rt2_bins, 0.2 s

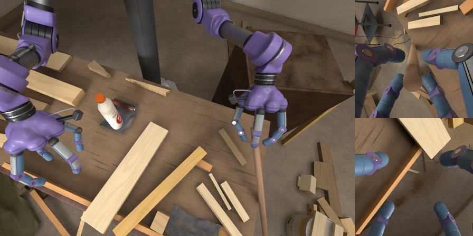R 701 -470 973, 46 -8 -88, 59 -72 37, 110, tips 0 -65 179, 65 0 179, 0 65 179, -65 -1 179. L 872 127 978, 67 -27 -70, -63 -70 -33, 44, tips 0 31 179, 32 0 179, 0 -32 179, -32 0 179. Camera 922 -193 1500, -38 19 -90, 40 92 3

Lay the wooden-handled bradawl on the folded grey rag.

0 128 128 128 128 128 128 111 128 128 128 128 128 128 128 128 128 128 128 128 128 128 128 128 128 128 210 128 126 128 126 128 128 128 130 128 130 128 128
